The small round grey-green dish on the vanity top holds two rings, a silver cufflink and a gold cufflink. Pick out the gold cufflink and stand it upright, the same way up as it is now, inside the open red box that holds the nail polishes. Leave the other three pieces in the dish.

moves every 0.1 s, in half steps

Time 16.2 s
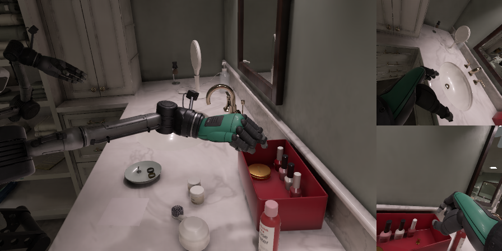C524 R535574383570571500562439451010t515529624i515565625m507544574r491540566l478539560e417551345 L383550509584547471485469406096t515512623i521394624m504394625r487393622l472396602e304589534

hold
hold
hold
hold
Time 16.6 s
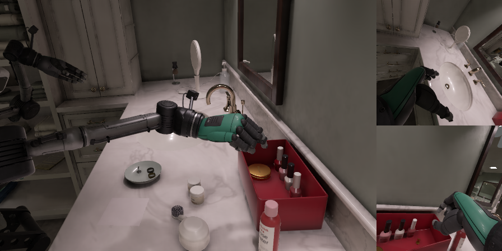C524 R535574383570571500562439451010t515529624i515565625m507544574r491540566l478539560e417551345 L383550509584547471485469406096t515512623i521394624m504394625r487393622l472396602e304589534

hold
hold
hold
hold
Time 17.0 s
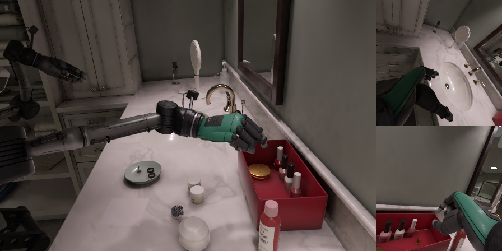C524 R535574383570571500562439451010t515529624i515565625m507544574r491540566l478539560e417551345 L383550509584547471485469406096t515512623i521394624m504394625r487393622l472396602e304589534

done
